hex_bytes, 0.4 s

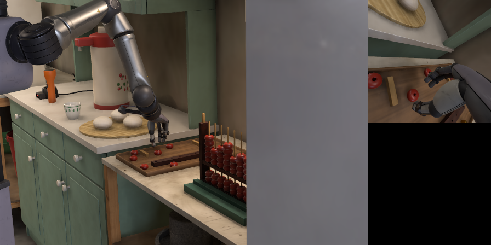R -105 575 1962, 0 100 0, 46 0 89, 40, tips 12 13 105, 20 66 105, 5 65 105, -9 34 55. Base. Camera 628, -1 25 97, 100 3 0

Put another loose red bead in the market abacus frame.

8007FB8FB80080080080A800800800800800800800800800800800800800800800
